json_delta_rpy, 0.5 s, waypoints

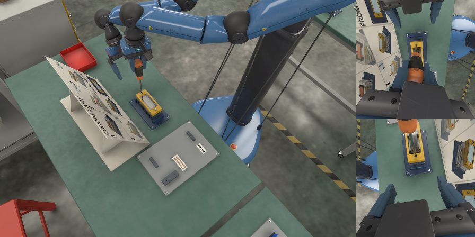R 511 -294 953, 0 57 -82, 100 0 0, 92. L 520 -203 1075, 1 1 -100, -95 31 -1, 31. Base. Camera 844 347 1824, -35 -34 -88, -76 65 5

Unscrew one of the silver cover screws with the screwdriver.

{"right": {"position": {"x": 1.0, "y": -0.4, "z": -0.6}, "rotation": {"roll": 0.0, "pitch": 0.1, "yaw": 0.0}}, "left": {"position": {"x": -1.3, "y": 1.1, "z": -4.8}, "rotation": {"roll": -0.3, "pitch": -0.3, "yaw": 31.2}, "grip": 0.00}, "base": {"forward": 0.1, "left": -0.2, "turn_left": 0.0}}
